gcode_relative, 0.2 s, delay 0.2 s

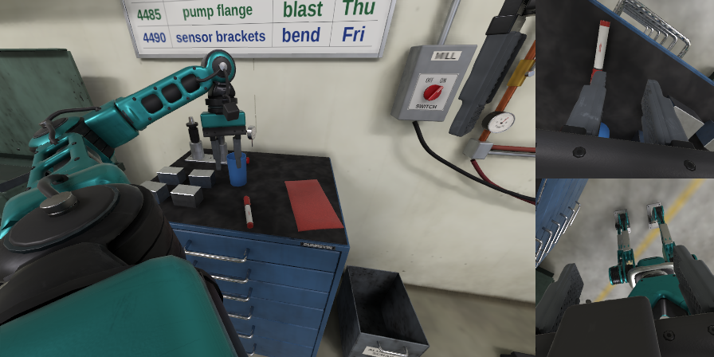R 340 66 359, 0 0 -100, 0 -100 0, 94. L 268 497 183, -5 -10 -99, -92 39 0, 38. Camera 91 73 406, 49 70 -51, 82 -57 0

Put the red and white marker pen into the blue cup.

T2 G91 G1 X-0.2 Y0.3 Z-12.1
